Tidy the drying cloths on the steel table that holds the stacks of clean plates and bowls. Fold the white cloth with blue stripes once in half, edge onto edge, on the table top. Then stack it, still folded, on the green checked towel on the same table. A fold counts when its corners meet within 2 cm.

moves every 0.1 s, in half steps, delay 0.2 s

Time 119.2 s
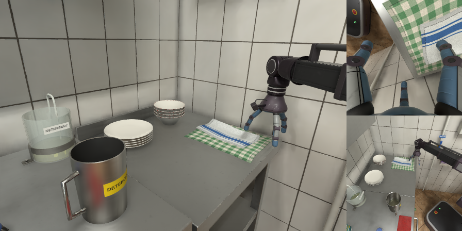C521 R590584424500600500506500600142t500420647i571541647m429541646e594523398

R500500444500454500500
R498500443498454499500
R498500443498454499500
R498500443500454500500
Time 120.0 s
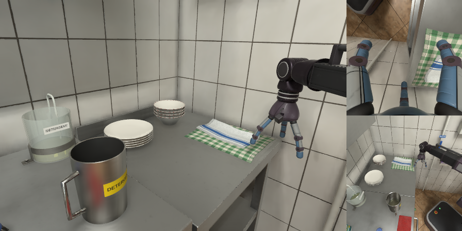C521 R590584406500600500457500590142t500418647i571541647m429541647e594523381

hold
hold
hold
hold
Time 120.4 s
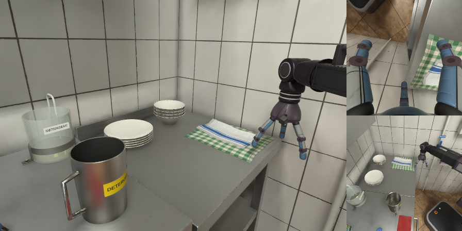C521 R590584405500600500454500589142t500418647i571541647m429541647e595523380

hold
hold
hold
hold
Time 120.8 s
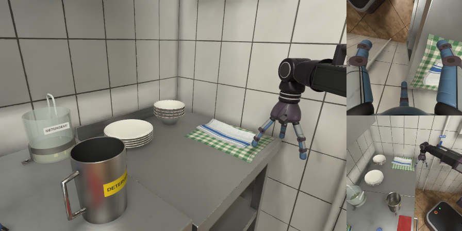C521 R590584405500600500454500589142t500418647i571541647m429541647e595523380

hold
